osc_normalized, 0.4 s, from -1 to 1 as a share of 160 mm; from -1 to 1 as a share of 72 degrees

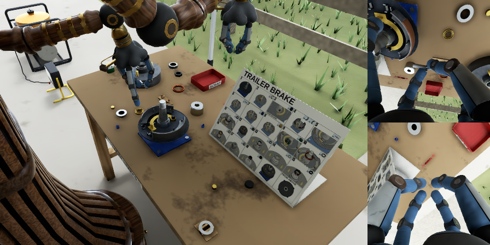R 777 -107 303, 0 0 -100, 100 -8 0, 21, tips 0 -20 179, 21 0 179, 0 20 178, -20 0 179. L 437 48 186, 23 -8 -97, -76 61 -23, 9, tips 0 8 179, 116 0 176, -1 -20 180, -143 0 160. Base. Camera 22 -794 797, 45 60 -66, 81 -59 0

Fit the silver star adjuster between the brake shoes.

[0.000, 0.000, 0.000, 0.000, 0.000, 0.000, 0.79, 0.000, 0.000, 0.000, 0.000, 0.000, 0.000, 0.000, 0.000, 0.000, 0.000, 0.000, 0.000, -0.293, -0.270, 0.013, -0.019, -0.046, -0.012, 1.00, 0.000, 0.000, 0.000, 0.000, 0.000, 0.000, 0.000, 0.000, 0.000, 0.000, 0.000, 0.000, 0.000, 0.000, 0.000]
